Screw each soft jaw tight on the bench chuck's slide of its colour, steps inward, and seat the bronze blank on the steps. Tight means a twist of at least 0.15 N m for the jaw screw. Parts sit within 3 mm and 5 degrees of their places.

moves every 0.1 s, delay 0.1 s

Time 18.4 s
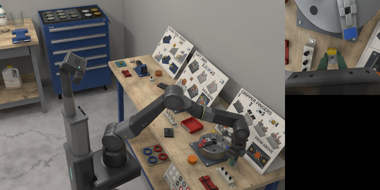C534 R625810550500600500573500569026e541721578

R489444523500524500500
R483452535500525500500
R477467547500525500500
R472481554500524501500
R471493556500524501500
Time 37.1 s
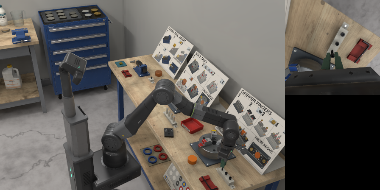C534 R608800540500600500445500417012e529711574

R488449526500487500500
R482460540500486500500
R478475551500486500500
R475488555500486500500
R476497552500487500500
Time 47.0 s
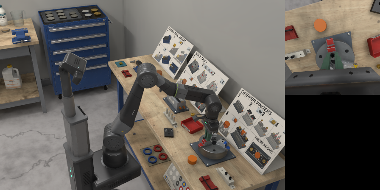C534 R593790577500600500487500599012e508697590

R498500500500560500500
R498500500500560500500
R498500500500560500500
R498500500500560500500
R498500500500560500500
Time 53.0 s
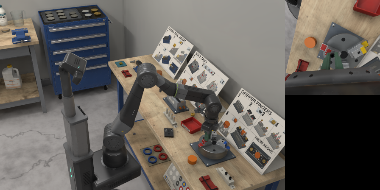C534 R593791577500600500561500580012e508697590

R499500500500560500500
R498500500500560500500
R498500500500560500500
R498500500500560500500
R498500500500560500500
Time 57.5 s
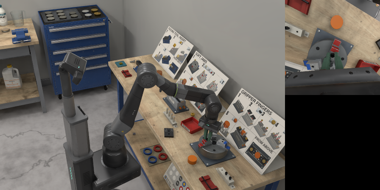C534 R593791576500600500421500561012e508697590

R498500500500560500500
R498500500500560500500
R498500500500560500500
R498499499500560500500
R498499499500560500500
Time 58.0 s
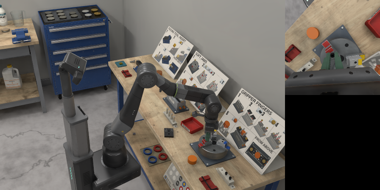C534 R593791577500600500531500595012e508697590

R498499499500561500500
R498499499500561500500
R498499500500560500500
R498499500500560500500
R498499500500560500500
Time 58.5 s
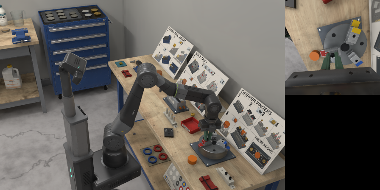C534 R593791577500600500599500512012e508697590

R498499499500560500500
R498499499500560500500
R498499499500560501500
R498499500500556501500
R498499500499535500500
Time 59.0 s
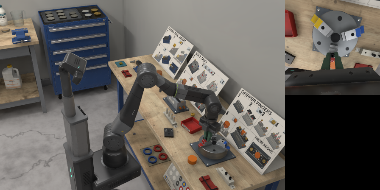C534 R593791577500600501554500416012e508697590

R498499500499513500500
hold
hold
R498500500500474500514
R497500500500449500509
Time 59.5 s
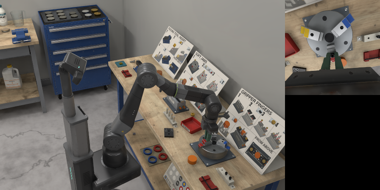C534 R593791577500600500525500403012e508697590

R497500500500440500500
R498500501500440500500
R499499501500440500500
R500499500500440500500
R499499500500440500500
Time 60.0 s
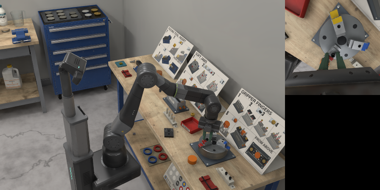C534 R593791577500600500592500462021e508697590

R498500500500440500500
R498499500500440500500
R499499500500440500500
R499499500500440500500
R499499501500440500500
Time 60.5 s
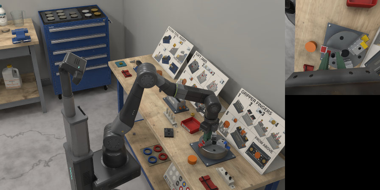C534 R592791577500600500567500575021e508697590

R499499500500440500500
R499499500500440500500
R499500500500440500500
R499499501500440500500
R498499501500440500500
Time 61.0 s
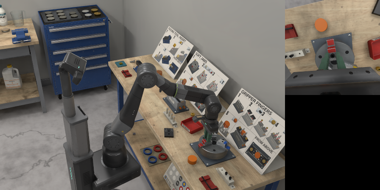C534 R592791577500600500472500596021e508697590

R498499500500440500500
R499499500500440500500
R499499500500440500500
R499499501500440500500
R498499501500440500500
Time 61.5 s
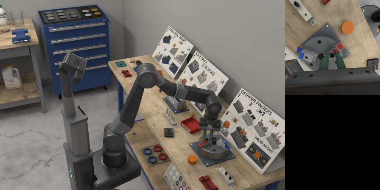C534 R593791576499600500400499505021e508697590

R498500500500440499500
R499500500500440499500
R499499500500440500500
R499499501500448500479
R499499501500490500500
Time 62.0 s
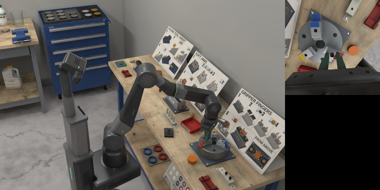C534 R593791576500600500443500418021e508697590

R499499500500535500500
R499499500500556500500
R499500500500559500500
R499500500500560500500
R499500500500560500500
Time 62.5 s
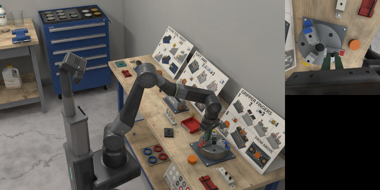C534 R593791577500600500416500445012e508697590

R498500500500560500500
R498500500500560500500
R498499499500560500500
R497499499500560501500
R497499500500560501500
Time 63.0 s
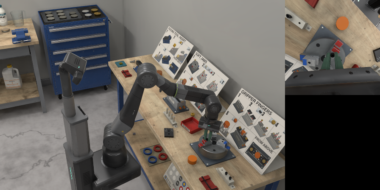C534 R593791577500600500414500552011e508697590

R497499500499560501500
R497499500499560501500
R497499500500560500500
R497499500500560500500
R497499501500560500500
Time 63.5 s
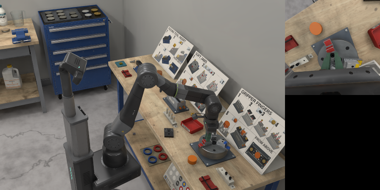C534 R593792577500600500510500600011e508697590

R497500501500560501500
R497500501500559500500
R497500501500559500500
R497500501501560500500
R497500501501560500500
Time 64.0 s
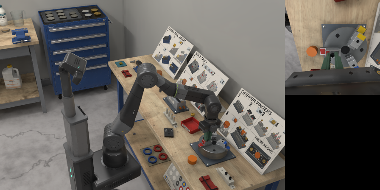C534 R593792577500600499594500535011e508697590

R497500501500560500500
R497500500500561501500
R497499500500561501500
R497499500500560500500
R498499501500556500515
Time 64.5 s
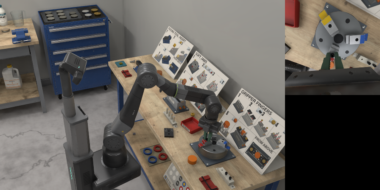C534 R593792577500600500572500431012e508697590

R498499501500535500509
R498499501500513500500
hold
hold
hold
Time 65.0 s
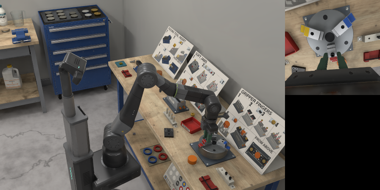C534 R593792577500600500526500404027e508697590

hold
hold
R502489495500485500503
R505480489500469500500
R510482477500459499500
R514490467500454500500
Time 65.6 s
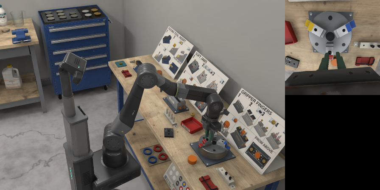C534 R594787574500600500547500412021e508697589

R515496462500451500500
R516498462500450500500
R515498461500450500500
R515499461500450500500
R515502462500450499500
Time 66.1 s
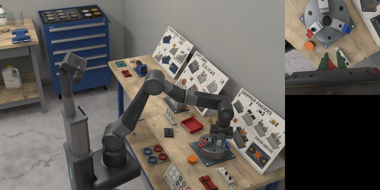C534 R603785553499600500600501492024e517702581

R515505463500450499500
R514513466499451500500
R512522471499451500500
R508530480500452500500
R503533488500455499500
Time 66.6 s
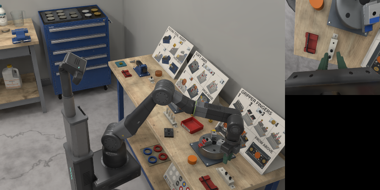C534 R611792535499600500567500574024e528711572

R500529495500465499500
R499522498500476500500
R499512500499488500500
hold
hold
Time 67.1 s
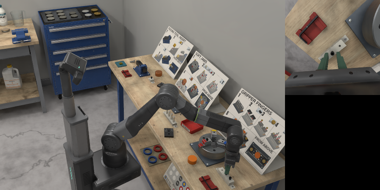C534 R612805532499600500525500597024e533715570

R499499500500500500500
R499499500
R499500500
R499503500
R499507499
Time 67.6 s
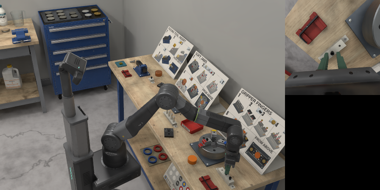C534 R612805532499600500525500597024e533715570

R498509499
R498508499
R498505500
hold
hold
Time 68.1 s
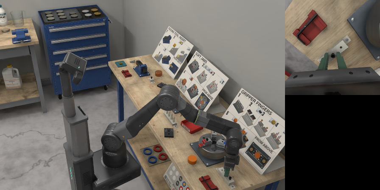C534 R611809532499600500525500597024e534716569

R499499500500500500476
hold
hold
hold
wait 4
R499485501500484499500
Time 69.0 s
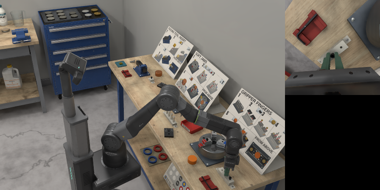C534 R612809531499600500525500597012e534716569

R499470502500466499500
R498458506500454500500
R497455511500448501500
R497456519500446500500
R496461527500445500500
